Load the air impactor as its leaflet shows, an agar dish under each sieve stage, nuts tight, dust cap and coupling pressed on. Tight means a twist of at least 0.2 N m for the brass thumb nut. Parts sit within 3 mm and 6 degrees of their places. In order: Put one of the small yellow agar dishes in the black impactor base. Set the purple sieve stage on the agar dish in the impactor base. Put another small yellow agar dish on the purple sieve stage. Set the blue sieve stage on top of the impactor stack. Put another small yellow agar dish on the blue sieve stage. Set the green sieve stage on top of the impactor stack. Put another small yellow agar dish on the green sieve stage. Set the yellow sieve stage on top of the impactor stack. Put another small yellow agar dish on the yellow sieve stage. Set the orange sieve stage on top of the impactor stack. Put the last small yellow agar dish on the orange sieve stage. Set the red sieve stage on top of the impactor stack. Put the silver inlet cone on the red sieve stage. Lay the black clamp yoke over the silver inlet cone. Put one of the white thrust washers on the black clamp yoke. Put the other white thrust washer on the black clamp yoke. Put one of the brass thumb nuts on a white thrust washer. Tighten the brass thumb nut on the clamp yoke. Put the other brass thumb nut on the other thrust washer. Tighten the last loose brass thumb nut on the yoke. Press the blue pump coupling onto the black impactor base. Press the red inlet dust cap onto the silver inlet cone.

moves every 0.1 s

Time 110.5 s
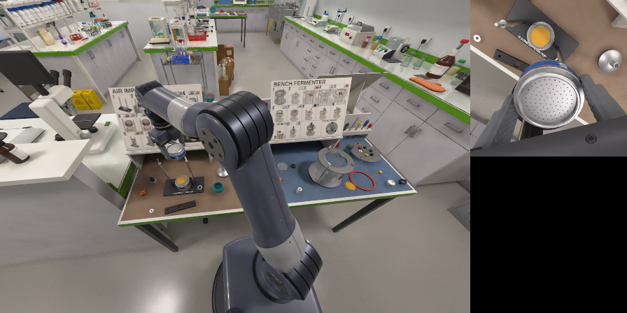C549 R439613360501600500549500587071e500537301 E494549

R468534507500504501500
R483546504500503501500
R495553502500503501500
R501554501500503500500
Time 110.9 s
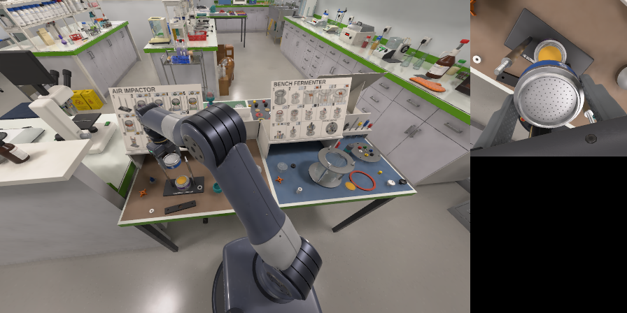C549 R432634361500600499554501584071e491545307 E494549

R503555501501503500500
R502552501501503500500
R502547500
R502540499500501500500
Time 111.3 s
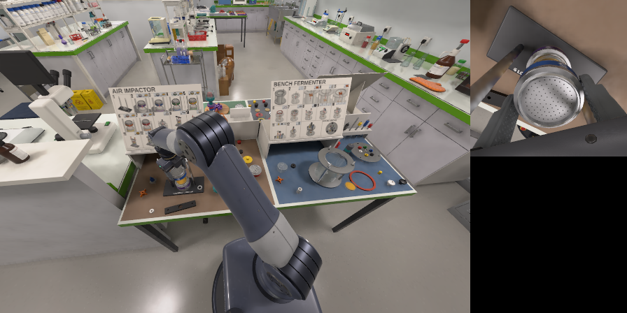C549 R432657362501600500557500582071e486553312 E494549

R502531499500501501500
R501522498
R501511499
R501502499
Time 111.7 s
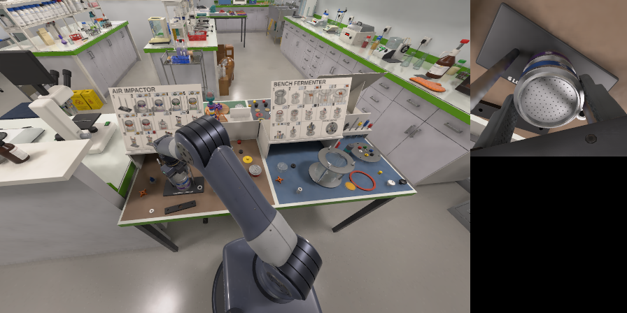C549 R432665362500600500557500582071e483557315 E494549

hold
hold
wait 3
R501497499
hold
